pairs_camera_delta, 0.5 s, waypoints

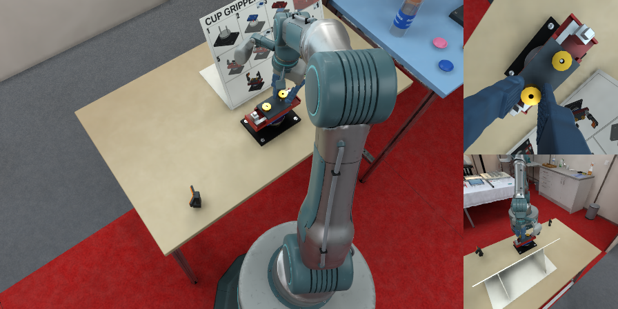R 136 -177 1062, -1 44 90, -87 -44 21, 24. Base. Camera 991, 0 -45 -89

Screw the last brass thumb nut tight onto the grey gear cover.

position x=-1 y=+1 z=+5 rotation rx=+0.5 ry=-0.4 rz=+0.2 grip=-24 | base forward=+0 left=+0 turn_left=+0.0
